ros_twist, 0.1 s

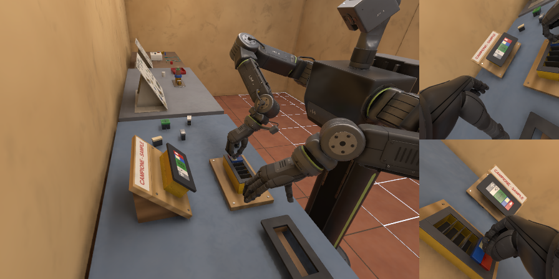R 466 5 92, 0 0 -100, 100 0 0, 0, tips 13 37 102, 19 46 104, 5 45 104, -8 34 53, -17 33 48. L 501 281 171, 0 0 -100, -91 41 0, 81, tips 13 10 103, 18 -89 104, 3 -90 105, -11 -90 102, -24 -88 86. Base. Camera 748 598 539, -25 -82 -51, -96 27 4

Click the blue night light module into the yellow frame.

right_twist: {linear: {x: 0.007, y: -0.121, z: 0.056}, angular: {x: -0.02, y: -0.01, z: 0.36}}
right_gripper: {position: 0.044}
right_thumb: {thumb_x: 0.000, thumb_y: -0.098, thumb_z: 0.004}
right_index: {index_x: -0.004, index_y: 0.083, index_z: -0.001}
right_middle: {middle_x: 0.000, middle_y: 0.063, middle_z: 0.002}
right_ring: {ring_x: 0.000, ring_y: 0.000, ring_z: 0.000}
right_little: {little_x: 0.000, little_y: 0.000, little_z: 0.000}
left_twist: {linear: {x: -0.005, y: -0.001, z: 0.003}, angular: {x: 0.00, y: 0.00, z: 0.00}}
left_gripper: {position: 0.081}
left_thumb: {thumb_x: 0.000, thumb_y: 0.000, thumb_z: 0.000}
left_index: {index_x: 0.000, index_y: 0.000, index_z: 0.000}
left_middle: {middle_x: 0.000, middle_y: 0.000, middle_z: 0.000}
left_ring: {ring_x: 0.000, ring_y: 0.000, ring_z: 0.000}
left_little: {little_x: 0.000, little_y: 0.000, little_z: 0.000}
cmd_vel: {linear: {x: 0.000, y: 0.000}, angular: {z: 0.00}}
